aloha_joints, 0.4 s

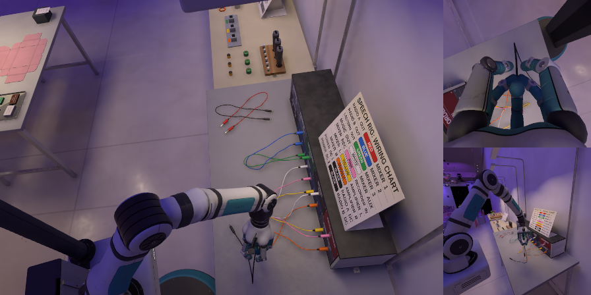R joints -17 32 105 -19 64 -65, 500 58 1122, -24 -38 -89, -12 92 -37, 19, tips 0 -24 147, 23 -8 147, 3 7 142, 12 -17 93, -7 -1 142. Torso joints 876. Base. Camera 460 -197 2225, 2 54 -84, 96 -24 -13
[-0.297, 0.565, 1.841, -0.333, 1.125, -1.139, 0.12, 0.000, -0.024, 0.147, 0.023, -0.008, 0.147, 0.003, 0.007, 0.142, 0.012, -0.017, 0.093, -0.007, -0.001, 0.142, 0.876, 0.000, 0.000, 0.000]

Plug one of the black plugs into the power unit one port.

[-0.302, 0.554, 1.859, -0.332, 1.119, -1.133, 0.11, 0.000, -0.025, 0.147, 0.023, -0.008, 0.147, -0.003, 0.001, 0.137, 0.012, -0.017, 0.093, -0.001, 0.003, 0.137, 0.876, 0.000, 0.000, 0.000]
